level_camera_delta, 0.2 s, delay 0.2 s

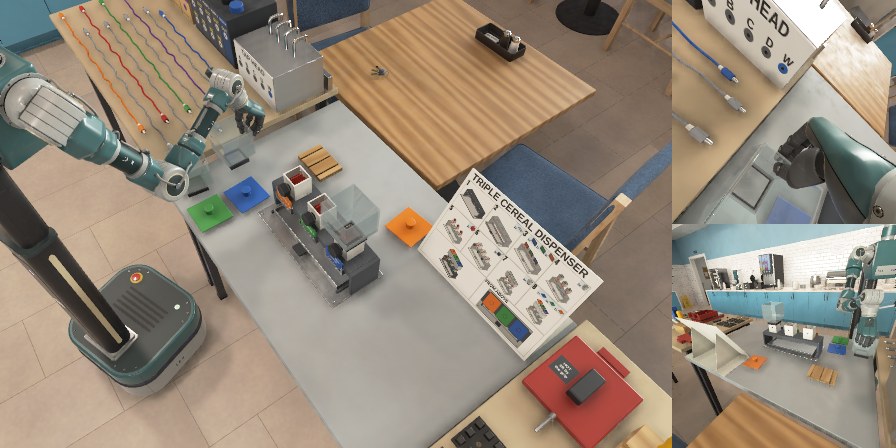R -286 1192 1215, -24 95 -18, 70 30 64, 0, tips 15 38 124, 21 53 126, 4 52 124, -13 49 122, -28 49 109. Base. Camera 1320, 0 82 58, 100 0 0

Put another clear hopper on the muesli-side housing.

R503455498500500500500t501512496i499493497m500499499r500499499l500500500 B500500500
